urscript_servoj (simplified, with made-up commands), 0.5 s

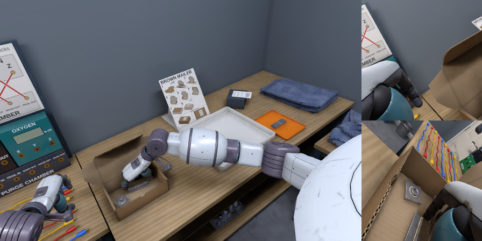R joints 86 24 -63 81 68 -58 -40, 850 35 23, 30 -5 -95, 17 99 0, 57, tips 21 6 154, 22 110 155, 8 56 79. L joints 72 62 -44 110 52 -41 32, 800 278 186, 37 -25 -89, -87 24 -43, 30, tips 21 -23 153, 22 -93 154, 9 -54 93. Torso joints 453. Base. Camera 151 202 808, 70 -42 -57, -57 -82 -9
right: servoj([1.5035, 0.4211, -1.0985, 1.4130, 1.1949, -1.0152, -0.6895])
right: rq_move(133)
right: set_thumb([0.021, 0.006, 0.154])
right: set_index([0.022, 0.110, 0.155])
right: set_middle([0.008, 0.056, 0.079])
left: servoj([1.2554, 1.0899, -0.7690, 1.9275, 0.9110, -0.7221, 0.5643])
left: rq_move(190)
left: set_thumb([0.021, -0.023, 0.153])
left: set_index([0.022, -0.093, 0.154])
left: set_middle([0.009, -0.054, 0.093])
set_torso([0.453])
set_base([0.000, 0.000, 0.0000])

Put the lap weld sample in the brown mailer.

right: servoj([1.5053, 0.4173, -1.1014, 1.4060, 1.1952, -1.0213, -0.6904])
right: rq_move(110)
right: set_thumb([0.022, -0.003, 0.154])
right: set_index([0.022, 0.119, 0.155])
right: set_middle([0.008, 0.055, 0.082])
left: servoj([1.2555, 1.0894, -0.7691, 1.9266, 0.9115, -0.7219, 0.5639])
left: set_thumb([0.021, -0.022, 0.153])
left: set_index([0.021, -0.093, 0.154])
